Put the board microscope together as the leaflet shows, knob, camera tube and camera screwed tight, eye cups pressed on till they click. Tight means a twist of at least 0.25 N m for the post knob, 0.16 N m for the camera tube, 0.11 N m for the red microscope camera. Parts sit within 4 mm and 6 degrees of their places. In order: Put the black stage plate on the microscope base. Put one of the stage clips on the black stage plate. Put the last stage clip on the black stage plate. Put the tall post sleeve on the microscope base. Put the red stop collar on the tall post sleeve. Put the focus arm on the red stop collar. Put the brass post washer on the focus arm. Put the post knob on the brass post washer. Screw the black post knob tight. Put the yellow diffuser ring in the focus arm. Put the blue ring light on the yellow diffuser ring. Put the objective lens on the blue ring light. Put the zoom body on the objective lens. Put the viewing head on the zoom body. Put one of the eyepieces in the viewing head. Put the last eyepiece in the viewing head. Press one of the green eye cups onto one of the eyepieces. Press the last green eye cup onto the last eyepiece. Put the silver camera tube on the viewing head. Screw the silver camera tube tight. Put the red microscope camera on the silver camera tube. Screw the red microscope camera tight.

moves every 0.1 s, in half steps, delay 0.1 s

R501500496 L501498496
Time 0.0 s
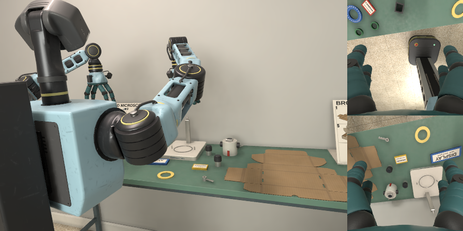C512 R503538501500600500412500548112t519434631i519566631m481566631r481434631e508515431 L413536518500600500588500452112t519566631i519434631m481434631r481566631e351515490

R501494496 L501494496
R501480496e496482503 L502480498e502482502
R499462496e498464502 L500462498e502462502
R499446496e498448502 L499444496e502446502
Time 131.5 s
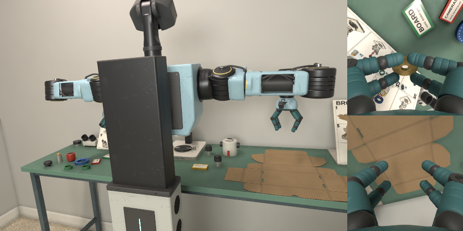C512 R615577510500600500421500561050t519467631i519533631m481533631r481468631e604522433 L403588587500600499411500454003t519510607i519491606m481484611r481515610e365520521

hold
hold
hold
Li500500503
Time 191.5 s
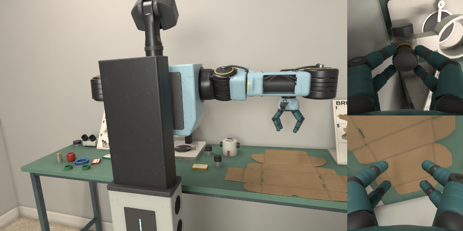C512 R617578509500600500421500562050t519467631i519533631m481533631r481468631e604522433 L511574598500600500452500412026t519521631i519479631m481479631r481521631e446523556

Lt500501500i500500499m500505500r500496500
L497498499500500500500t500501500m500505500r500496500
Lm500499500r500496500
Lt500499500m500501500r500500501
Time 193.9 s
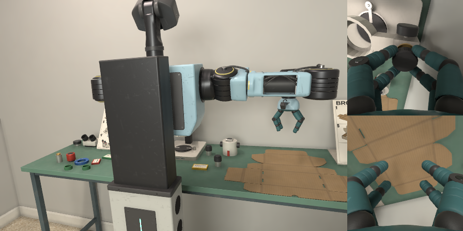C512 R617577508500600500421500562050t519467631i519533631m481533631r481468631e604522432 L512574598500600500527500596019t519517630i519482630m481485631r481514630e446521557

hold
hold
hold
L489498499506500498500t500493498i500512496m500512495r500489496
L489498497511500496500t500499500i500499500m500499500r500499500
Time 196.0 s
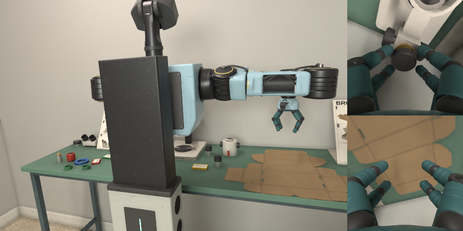C512 R617577509500600500421500562050t519467631i519533631m481533631r481468631e604522433 L511574598503599511402505483035t518526631i519474631m481475631r481526631e440524558

L498500501484384495500e531500492
L499498503475402502500t500494500i500505500m500504501r500496501
L501498502480438503500
L499498498490470501500t500494500i500505500m500505500r500496500
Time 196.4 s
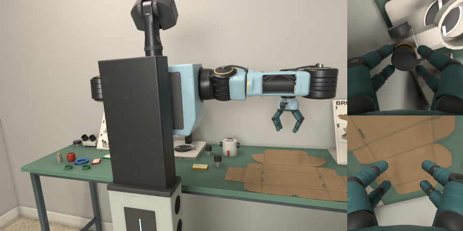C512 R616577509500600500421500562050t519467631i519533631m481533631r481468631e604522433 L511574598501600505438504422034t518525631i519475631m481475631r481525631e444524557

Lt500494500i500505500m500506500r500495500
Lt500499500i500505500m500506500r500494500
Li500501500m500506500
Lm500501499r500495500
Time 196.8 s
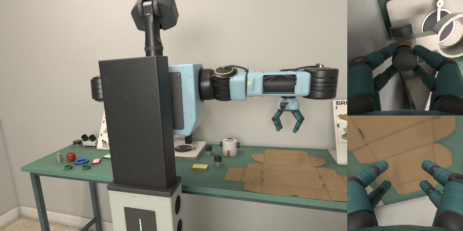C512 R616577509500600500421500562050t519467631i519533631m481533631r481468631e604522433 L511574598500600500449500414024t518520632i519479632m481481632r481520631e446524556

Lm500500499r500497500
Lt500492497i500511496m500510496r500491496
Lt500487495i500519493m500519493r500484493
L496500499500506500500t500487495i500520492m500520492r500483492
L497498499500532500500m500518493r500485494
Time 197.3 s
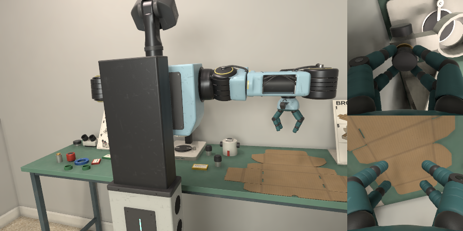C512 R616577509500600500421500562050t519467631i519533631m481533631r481468631e604522433 L511574598500600500449500414022t519519631i519481631m481484631r481516631e446524556

L497498499500562500500t500488496i500519493r500485494
L497498499500594500500r500485494
L497498497500614500500t499487496i500521492m500518493r500483493
L495498497500624500500t499485494i500523490m500520491r500481491e504494501
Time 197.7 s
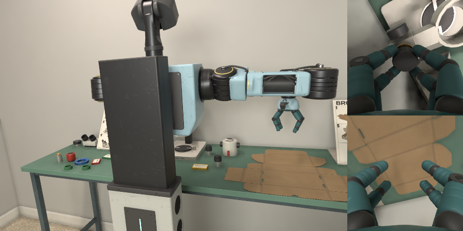C512 R616577509500600500421500562050t519467631i519533631m481533631r481468631e604522433 L511574598500600500424500435021t519518630i519481631m481486630r481515630e446524556

L495498497500628500500t499484494i500526489m500522490r500479491
L495498497500630500500
L495498497501630502500i500525489r500480491
L495498497501630502500
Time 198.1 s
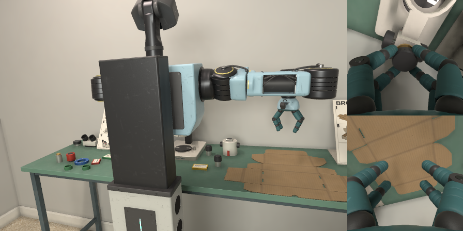C512 R617577509500600500421500562050t519467631i519533631m481533631r481468631e604522432 L511574598500600500400500507020t519517630i519481631m481485631r481514630e446524556

L494498496501630502500e504492499
L492498496500630500500
L492498496500628500500
L492498496500628500500
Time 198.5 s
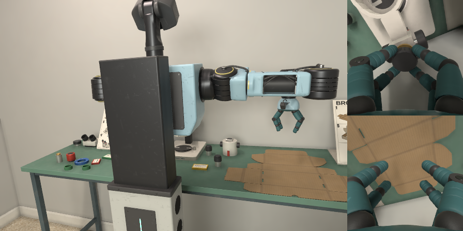C512 R617578509500600500421500562050t519467631i519533631m481533631r481468631e604522432 L512574598500600500436500577020t519517630i519481631m481485631r481514630e446523557

L493498498501626502500i500526488
L491498499501616502500
L491498499500598500500e504494499
L491498499500564500500
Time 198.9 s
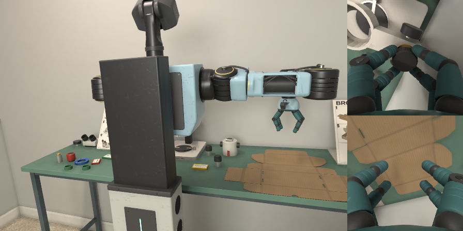C512 R617577509500600500421500562050t519467631i519533631m481533631r481468631e604522432 L512574598500600500507500600020t519517630i519481631m481485631r481514630e447523556

hold
hold
hold
hold
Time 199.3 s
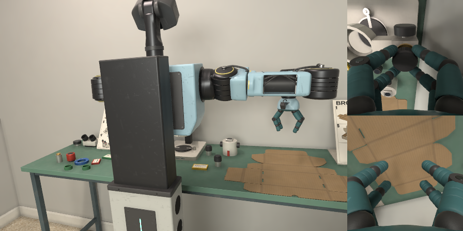C512 R617577509500600500421500562050t519467631i519533631m481533631r481468631e604522432 L512574598500600500535500594020t519517630i519481631m481486631r481514630e446522556

L489498499506498498500t499492498i500513496m500511496r500490496
L489498497511498496500t499500500i500499500m500499500r500499500
L489498497515498495500t500502500i500498500m500498500r500502500
L489498497515494495500t500503500i500496500m500496500r500503500
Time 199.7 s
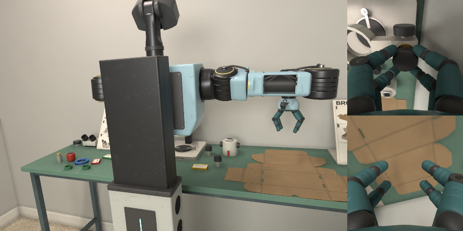C512 R617578509500600500421500562050t519467631i519533631m481533631r481468631e604522433 L512574598501600504535496594022t519519631i519481631m481485631r481516631e444522557

L491500499513470494500t500506500i500493500m500490500r500509500
L491498499508440491500t500507499i500493500m500488500r500510499
L494498500503410489500t499505500i500497500m500489500r500510500
L496498499497390486500t499501500m500496500r500506500e500502500
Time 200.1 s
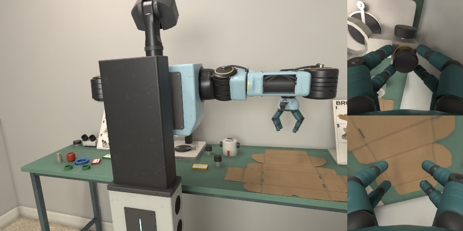C512 R616577509500600500421500562050t519467631i519533631m481533631r481468631e604522433 L511574598504599511513488598035t519526631i519474631m481476631r481524631e439523558

L497500499496382487500r500501500
L499498498496378487500m500502500
L497498499496378487500r500498500
L497498499495378485500
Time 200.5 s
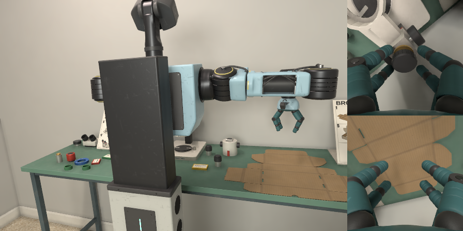C512 R617577509500600500421500562050t519467631i519533631m481533631r481468631e604522433 L511574598504599512452491587035t518526631i519474631m481473631r481527631e439524558

L497500499495380485500e501504497
L497500499495380485500
L497500499495380485500
L497498497495378485500
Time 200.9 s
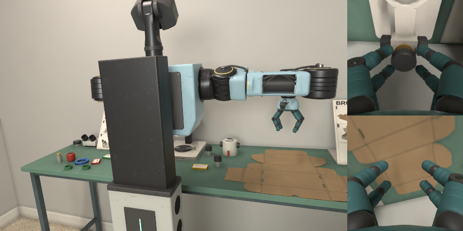C512 R616577509500600500421500562050t519467631i519533631m481533631r481468631e604522433 L511574598504599512402501522035t518526631i519474631m481474631r481526631e440525558

L497498497496378487500
L497498499496378487500e506502498
L497500499495380485500
L497500499496382487500
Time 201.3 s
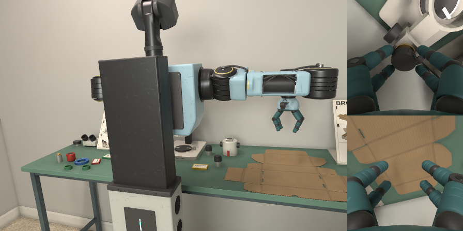C512 R616577509500600500421500562050t519467631i519533631m481533631r481468631e604522433 L511574598503599511410508457035t518526631i519474631m481474631r481526631e440526558

L498500501485390494500
L499498503477406501500t500495500i500505500m500504500r500496500
L499498503478440503500
Lt500495500i500505500m500504500r500496500
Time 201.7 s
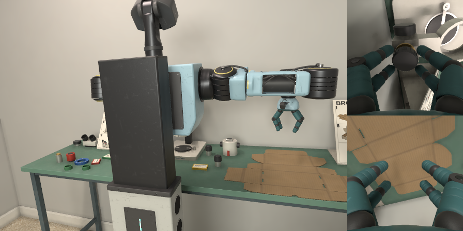C512 R616577509500600500421500562050t519467631i519533631m481533631r481468631e604522433 L511574598501600503463503407031t518524631i519476631m481476631r481524631e444527557

Lt500495500i500505500m500504500r500496500
Lt501500500i500505500m500504500r500496500
Lt500501500i500501500m500504500r500496500
Lm500504500r500496500
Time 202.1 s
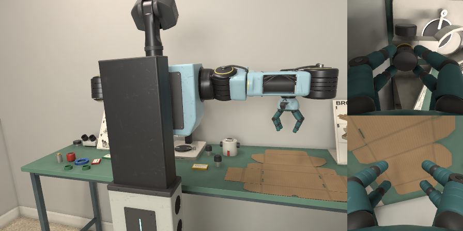C512 R616577509500600500421500562050t519467631i519533631m481533631r481468631e604522433 L511574598500600500469500405025t519521631i519480632m481480631r481520631e447526556

Li500500499m500504500r500496500
Lm500504500r500501500
Lt500497499i500505499m500503499r500497499
L497498497500504500500t500491497i500515495m500512495r500488495
L497498497500530500500t500485495i500523491m500520491r500478491
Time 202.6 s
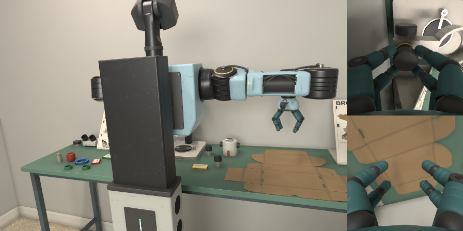C512 R616577509500600500421500562050t519467631i519533631m481533631r481468631e604522433 L511574598500600500468500405025t518521631i519480631m481483631r481518631e447526556

L497498497500562500500t500489497i500518494m500515494r500484494
L497498497500592500500t500490497
L497498497500612500500t500490497i500519493m500514494r500485494e502490499
L497498497500622500500t500488496i500522491m500517493r500483493
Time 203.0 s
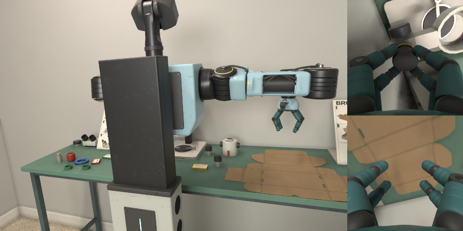C512 R617577509500600500421500562050t519467631i519533631m481533631r481468631e604522432 L511574598500600500434500425022t519519630i519481631m481486630r481515630e447526556

L497498497500626500500t500487495i500524489m500519491r500481491
L495498497500628500500t499486495i500525489m500520491r500480491
L495498497500628500500t499487495
L494496496500628500500m500520490
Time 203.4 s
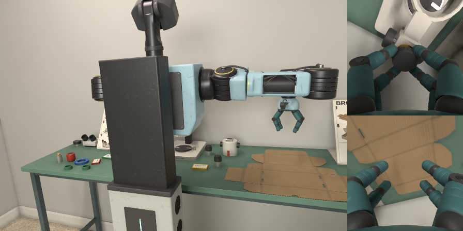C512 R617577509500600500421500562050t519467631i519533631m481533631r481468631e604522432 L511574599500600500400500493021t519518630i519481631m481486630r481514630e447525556

L494496496500626500500e504490501
L494496496501626502500
L492496496501624502500
L492496496500614500500
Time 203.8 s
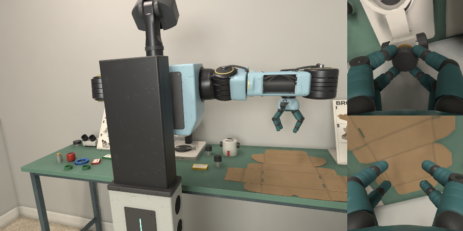C512 R617577509500600500421500562050t519467631i519533631m481533631r481468631e604522432 L512574598500600500424500565020t519518630i519481631m481486630r481514630e446524556

L492496496500598500500
L491496499500562500500
L491496499501530502500
hold
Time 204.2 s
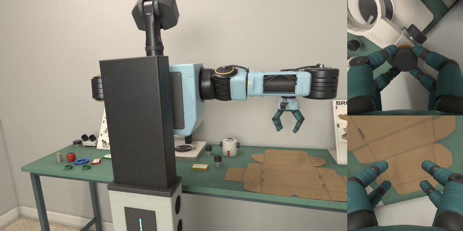C512 R617577509500600500421500562050t519467631i519533631m481533631r481468631e604522432 L512574598500600500468500595020t519518630i519481631m481486630r481514630e446524556

hold
hold
L491496499500518500500i500526488
L491496499500538500500
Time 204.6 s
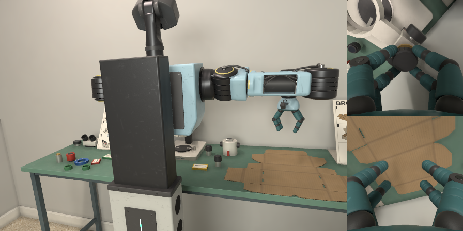C512 R617578509500600500421500562050t519467631i519533631m481533631r481468631e604522432 L512574598500600500470500596020t519518630i519481631m481486630r481514630e447524556

L491496499500552500500
L489496499500552500500
L489496499500536500500
hold
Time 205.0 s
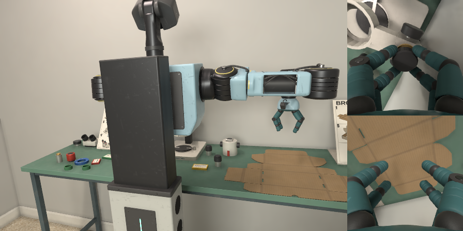C512 R617578509500600500421500562050t519467631i519533631m481533631r481468631e604522432 L512574598500600500500500600020t519518630i519481631m481486630r481514630e447524556

hold
hold
L489496499506498498500t500490497i500520492m500515494r500485494
L489496497511498496500t500497499i500507498m500505498r500495498e475496506
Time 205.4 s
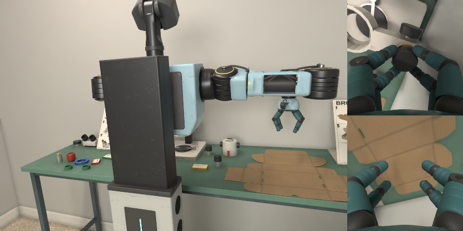C512 R617578509500600500421500562050t519467631i519533631m481533631r481468631e604522432 L512574598500600500504500600020t519518630i519481631m481486630r481514630e447524556

L488496496515498495500t500501500i500499500m500499500r500501500
L489498497515494495500t500503500i500497500m500497500r500503500
L489498497513472494500t500504500i500495500m500495500r500504500
L489498499508442491500t500506500i500494500m500490500r500508500
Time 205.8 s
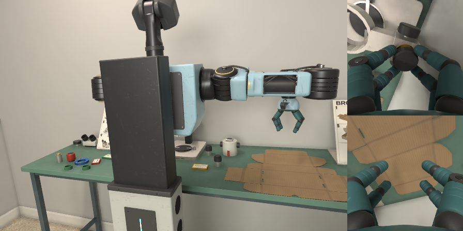C512 R617577509500600500421500562050t519467631i519533631m481533631r481468631e604522432 L512574598503600508502492600025t519521631i519479631m481484630r481517631e442524558

L491498499503414489500m500489500r500509500
L495500497498394488500t500502500m500490500r500509500
L497500499496386487500i500499500r500504500
L499498498496384487500m500500501r500501500e506504498
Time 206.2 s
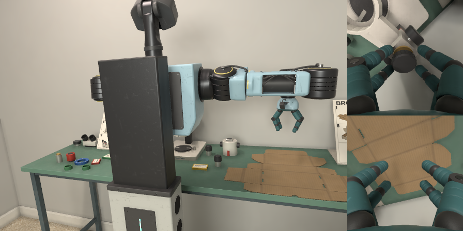C512 R616577509500600500421500562050t519467631i519533631m481533631r481468631e604522433 L510574598504599512451492587035t519526631i519474631m481472630r481527631e439525558

L497498499496384487500r500498500
L497498499495384485500m500503500
L497500499495384485500m500502500
L497500499494386487500e508502497
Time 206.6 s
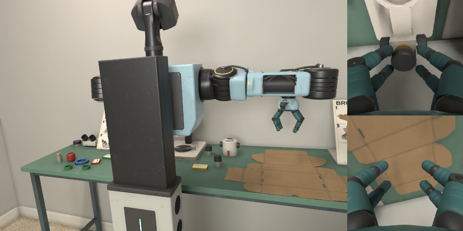C512 R616577509500600500421500562050t519467631i519533631m481533631r481468631e604522433 L511574598504599512406500533035t519525631i519474631m481473631r481526631e440527558

L498498501486396496500
L499498503475412502500t500496500i500505500m500505500r500496500
L501498502478444503500
L497500499488472502500t500496500m500505500r500496500
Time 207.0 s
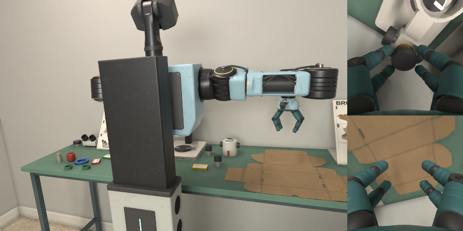C512 R616577509500600500421500562050t519467631i519533631m481533631r481468631e604522433 L511574598501600503404501472032t519524631i519476631m481476631r481524631e444526557

Lt500496500i500505500m500505500r500496500
L495498497t500496500i500505500m500505500r500496500
Lt500496500i500501500m500505500r500496500
Lt500496500i500500499m500499500r500496500
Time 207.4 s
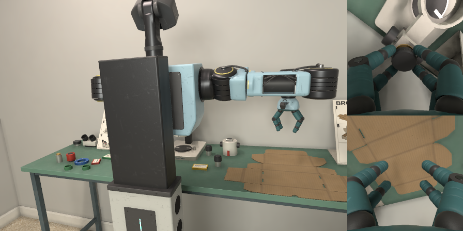C512 R616577509500600500421500562050t519467631i519533631m481533631r481468631e604522433 L511574598500600500406500465024t519519631i519479632m481480631r481520631e447526556

Lt500501500r500496500
Lr500496500
Lr500496500
Lt499499500m500502500r500499500
Lt499493498i500511497m500511496r500491496
L497498499500504500500t500487496i500520494m500520493r500482492
L497498499500520500500t500484493i500525490m500524489r500477488
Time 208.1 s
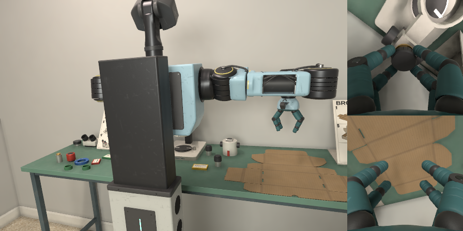C512 R616577509500600500421500562050t519467631i519533631m481533631r481468631e604522433 L511574598500600500406500466024t518519631i519478631m481481631r481515631e447526556

L497498499500538500500t500485494m500522491r500478490
L497498497500550500500m500520491
L497498497500552500500
L497498497500538500500r500480490
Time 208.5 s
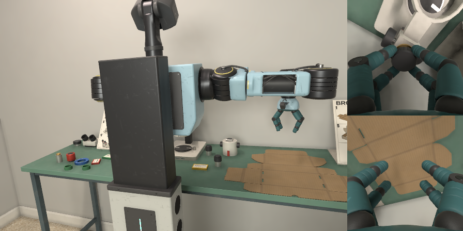C512 R616577509500600500421500562050t519467631i519533631m481533631r481468631e604522433 L511574598500600500401500484020t519516630i519480630m481484630r481513630e447526556

hold
hold
hold
hold
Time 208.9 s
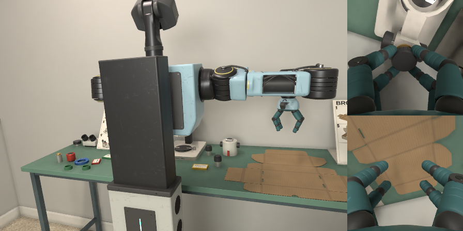C512 R616577509500600500421500562050t519467631i519533631m481533631r481468631e604522432 L511574598500600500400500500020t519516630i519480630m481484630r481513630e447526556

L497496497500524500500
L497496497500550500500
L497496497500576500500
L497496497500590500500
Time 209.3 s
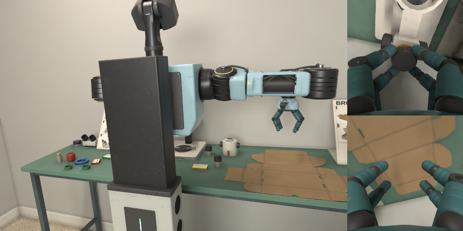C512 R617577509500600500421500562050t519467631i519533631m481533631r481468631e604522432 L511574599500600500402500518020t519516630i519480630m481484630r481513630e447526556

L494496496500598500500
L494496496500598500500e500490500
L494496496500590500500
L494496496500578500500
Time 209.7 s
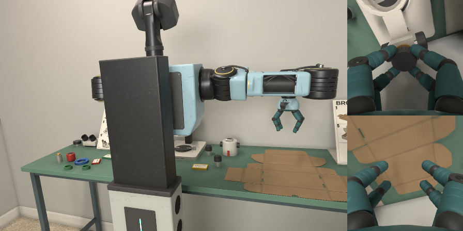C512 R617578509500600500421500562050t519467631i519533631m481533631r481468631e604522432 L511574599500600500427500568018t521514630i519480630m481486630r481513630e447525556

L492496496500552500500t497489495i500524489m500516492
L492496496502528499500
Li501524489m501515493r501480490
hold
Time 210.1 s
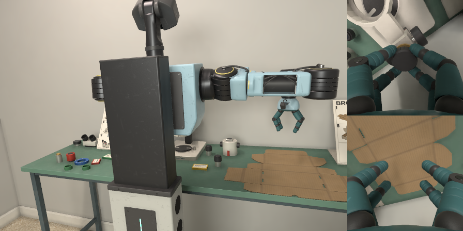C512 R617578509500600500421500562050t519467631i519533631m481533631r481468631e604522432 L512574598500600500448500586017t522514629i519480630m481487629r481513630e447525556

hold
L491496497500500500500i501524489m501514493r501480490
L491496497500494500500t499492496i501519492m501511495r501484493
Lt499497499i500506498m500504499r500495498
Lt500501500i500499500m500499500r500501500
